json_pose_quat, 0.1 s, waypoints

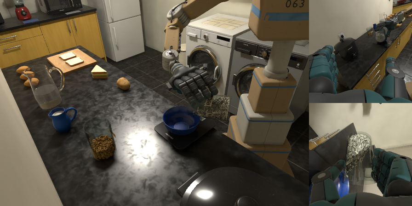R 503 -451 1072, 84 47 -25, 34 -11 93, 84, tips 0 -60 180, 43 50 184, 14 50 184, -14 50 184, -43 50 184. L 663 6 1215, 15 -94 -30, -95 -5 -30, 156, tips 0 97 180, 43 -93 183, 14 -93 183, -14 -93 183, -43 -93 183. Camera 1139 -523 1538, -80 -13 -59, -11 99 -7
{"right": {"position": [0.503, -0.451, 1.072], "rotation": [0.236, 0.487, 0.623, 0.564], "gripper": 0.084, "thumb": [0.000, -0.060, 0.180], "index": [0.043, 0.050, 0.184], "middle": [0.014, 0.050, 0.184], "ring": [-0.014, 0.050, 0.184], "little": [-0.043, 0.050, 0.184]}, "left": {"position": [0.663, 0.006, 1.215], "rotation": [0.309, 0.520, -0.615, 0.506], "gripper": 0.156, "thumb": [0.000, 0.097, 0.180], "index": [0.043, -0.093, 0.183], "middle": [0.014, -0.093, 0.183], "ring": [-0.014, -0.093, 0.183], "little": [-0.043, -0.093, 0.183]}}

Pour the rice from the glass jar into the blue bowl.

{"right": {"position": [0.504, -0.459, 1.072], "rotation": [0.198, 0.526, 0.572, 0.597], "gripper": 0.070, "thumb": [0.000, -0.029, 0.176], "index": [0.043, 0.037, 0.182], "middle": [0.014, 0.037, 0.182], "ring": [-0.014, 0.036, 0.182], "little": [-0.043, 0.037, 0.182]}, "left": {"rotation": [0.309, 0.519, -0.615, 0.507]}}
